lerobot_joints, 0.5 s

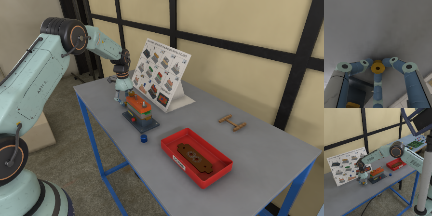R joints -44 49 71 -5 55 39, 442 436 16, 0 1 -100, 99 13 1, 24, tips 0 -20 145, 17 9 146, -17 9 146. Torso joints 307. Base. Camera 201 -495 568, 36 76 -53, 89 -45 -4
{"j1.pos": -44.1, "j2.pos": 49.2, "j3.pos": 71.4, "j4.pos": -4.5, "j5.pos": 55.2, "j6.pos": 39.2, "grip.pos": 17, "thumb_x.pos": 0.0, "thumb_y.pos": -20.1, "thumb_z.pos": 145.4, "index_x.pos": 17.4, "index_y.pos": 9.4, "index_z.pos": 145.6, "middle_x.pos": -16.9, "middle_y.pos": 9.5, "middle_z.pos": 145.9, "t1.pos": 307.1, "forward.pos": 0.0, "left.pos": 0.0, "turn_left.pos": 0.0}

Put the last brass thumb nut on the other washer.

{"j1.pos": -44.2, "j2.pos": 47.8, "j3.pos": 71.1, "j4.pos": -4.5, "j5.pos": 56.9, "j6.pos": 39.2, "grip.pos": 6, "thumb_x.pos": 0.0, "thumb_y.pos": -11.5, "thumb_z.pos": 141.5, "index_x.pos": 6.3, "index_y.pos": 3.7, "index_z.pos": 140.2, "middle_x.pos": -5.4, "middle_y.pos": 3.2, "middle_z.pos": 140.3, "t1.pos": 307.2, "forward.pos": 0.1, "left.pos": -0.1, "turn_left.pos": 0.0}
